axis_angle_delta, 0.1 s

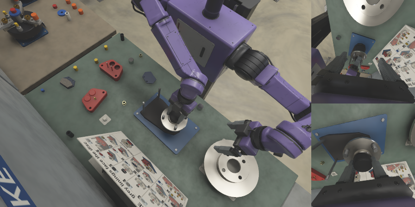R 378 157 141, 28 1 -96, -3 100 1, 48. L 353 354 254, 9 -46 -88, 98 18 0, 94. Base. Camera 676 293 888, -34 -28 -90, -71 70 5

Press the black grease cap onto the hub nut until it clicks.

right position: 0.2 0.0 -0.1; rotation: -0.30 0.94 0.13 0.9; gripper: 3.9
left position: 0.2 0.1 -0.1; rotation: -0.32 0.95 0.06 0.1
base: 0.0 0.0 0.0
